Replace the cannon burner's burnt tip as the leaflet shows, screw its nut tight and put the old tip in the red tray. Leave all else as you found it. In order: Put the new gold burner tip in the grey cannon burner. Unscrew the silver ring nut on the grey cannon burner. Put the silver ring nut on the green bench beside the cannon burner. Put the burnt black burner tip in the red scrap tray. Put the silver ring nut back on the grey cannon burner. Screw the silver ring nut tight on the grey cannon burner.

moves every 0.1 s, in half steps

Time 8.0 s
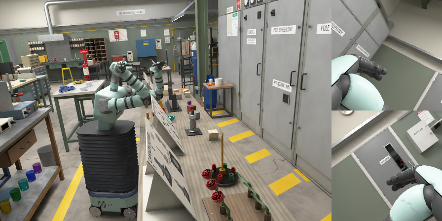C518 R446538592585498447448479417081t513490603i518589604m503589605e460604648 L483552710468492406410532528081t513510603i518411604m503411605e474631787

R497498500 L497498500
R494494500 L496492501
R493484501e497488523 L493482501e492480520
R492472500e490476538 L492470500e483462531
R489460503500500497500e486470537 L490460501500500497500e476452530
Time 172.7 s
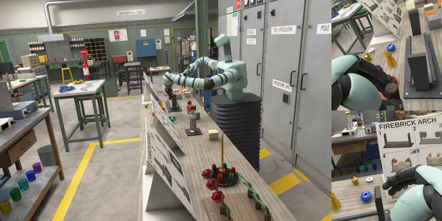C518 R524609813469564430408500540061t512502605i520576605m506576606e600572896 L503614709533591525561500421011t513474605i520450605m505450605e571588661

L480504520492468508500t502488496i499505498
L470504530487454513500
L459508538482444516500t501489496m500506497
L452510545480438514500t500489497m500506498
L445510552477436511500m500505498
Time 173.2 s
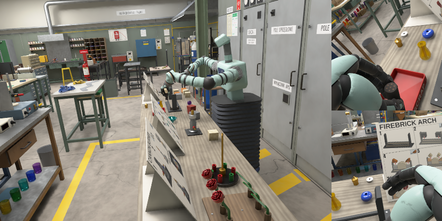C518 R524609813469564430408500540061t512502605i520576605m506576606e600572896 L492617718513597522589499455012t513474604i520450605m505450605e570586661

L439514558476438510500t500489497
L434532561477438508500
L435554554477438506500
L458580531479442504500
L483598508483452503500
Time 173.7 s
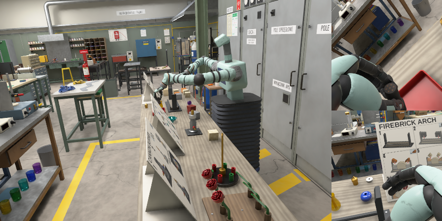C518 R524609814469564429408500540061t512502605i520576605m506576606e600572896 L476630731501600505599498510012t513474605i520450605m505450605e558585685

L499590493489468503500
L504570490494482503500
L503546497499490501500
L501526504
L501518510
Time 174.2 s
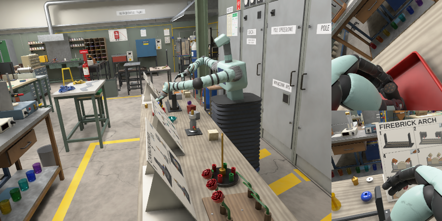C518 R524609813469564430408500540061t512502605i520576605m506576606e600572896 L475648731500600500596500527011t513474605i520450605m505451605e557593692

R503498500 L501520510
L499524507
L500522503
L501518499
L503504497
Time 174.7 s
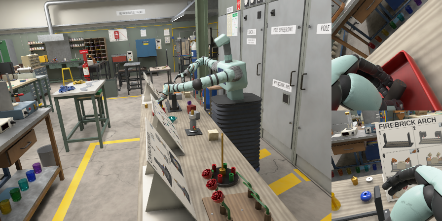C518 R524609814469564429408500540061t512502605i520576605m506576606e600572896 L474653734500600500596500527013t514475605i520449605m505450605e557596696

Lt499489497
hold
Lt499492498i499504499m500504499
Lt500497500i500501500m500502500
L501496499t501500500i500499500m500500499
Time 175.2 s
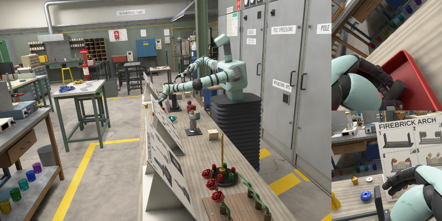C518 R524609814469564429408500540061t512502605i520576605m506576606e600572896 L474653734500600500596500527014t513476605i520449605m505450605e557596696

L503494497t501501500i500499500m500499500
L503490497t500498500i500501500m500501500
L504480499t500499500i500501500m500501500
L504462499t500502499i500497499m500497499
L504432496t500509499i500490500m500489500
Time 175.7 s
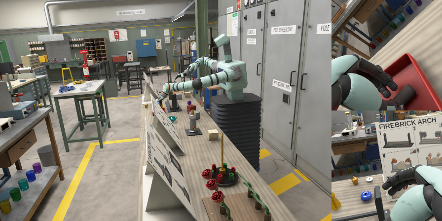C518 R524609814469564429408500540061t512502605i520576605m506576606e600571896 L474648734500600500596500527015t513476605i520448605m505449605e557594695

L510408487t500511499i500486500m500486500
L528402463508496503500t499509500m500489501e510450434
L547410436521490507500e528454393
L554428421540486511500
L555444417555482518500
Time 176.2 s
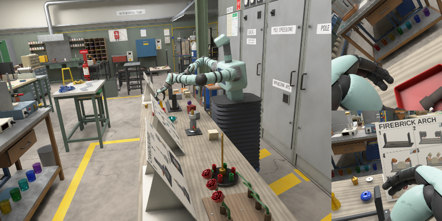C518 R524609814469564429408500540061t512502605i520576605m506576606e600572896 L482625722493598516594501534040t513487605i520435605m505435606e563583672

L552456422559482523500
L548466435559484525500
L540472446557486525500
L533478456549488524500
L524484470537490517500
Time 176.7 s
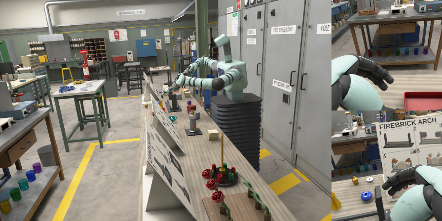C518 R524609813469564429408500540061t512502605i520576605m506576606e600572896 L493615707467573559588501548040t513488605i520434605m505435606e586587645

L516490482523494511500
L506496492511498506500
L503498497504500501500
L503498500
hold
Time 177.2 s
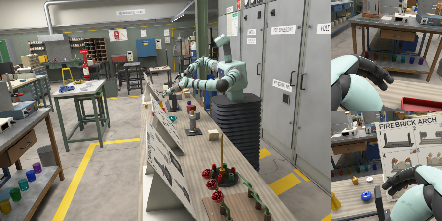C518 R524609813469564429408500540061t512502605i520576605m506576606e600572896 L494614704462565566586500550041t513488605i520434605m505435606e591589642

hold
hold
hold
hold
hold
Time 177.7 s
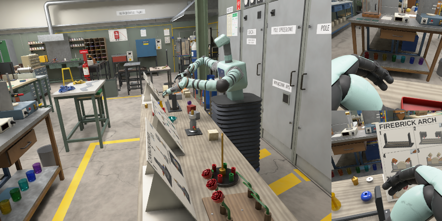C518 R524609813469564430408500540061t512502605i520576605m506576606e600572896 L494614705462565566587500550041t513488605i520434605m505435606e591589642

hold
hold
hold
hold
hold
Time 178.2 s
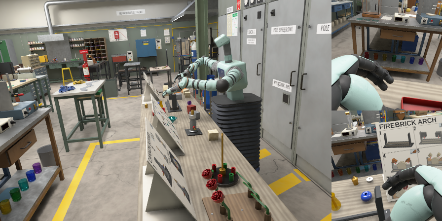C518 R524609813469564430408500540061t512502605i520576605m506576606e600572896 L494614705462565566587500550041t513488605i520434605m505435606e591589642

done
